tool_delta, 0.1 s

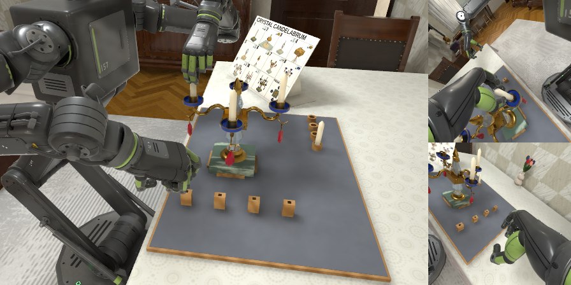R -77 399 476, 0 96 27, 95 -9 29, 26, tips 16 18 106, 16 75 107, 6 43 74, -10 40 66, -22 39 60. L -48 340 838, -2 100 0, 31 1 95, 8, tips 15 -34 124, 24 -60 124, 6 -55 125, -10 -43 57, -22 -41 51. Base. Camera 616, 1 54 84, 100 -1 0

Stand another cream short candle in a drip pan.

R500500500500500500501t500500500m500500500r500500500l500500500 L500500501500500500492t501494499i499503499m500502499r500500500l500499499 B500500500
